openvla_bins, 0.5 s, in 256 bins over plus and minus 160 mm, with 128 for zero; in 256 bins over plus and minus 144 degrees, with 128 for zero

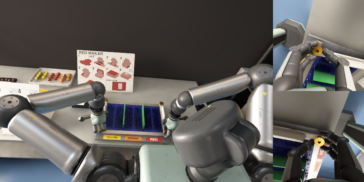R 180 239 888, -10 71 70, 28 69 -66, 23, tips 0 -19 145, 23 13 145, 0 22 148, -23 12 145. L -211 208 856, -11 72 69, -30 -69 66, 23, tips 0 18 145, 23 -10 145, 0 -22 147, -23 -10 145. Base. Camera 806, 11 -72 -68

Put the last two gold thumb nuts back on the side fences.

130 129 128 122 167 167 17 128 128 128 128 128 128 128 128 128 128 128 128 130 129 128 122 168 166 15 128 128 128 128 128 128 128 129 127 128 128 128 128 128 128
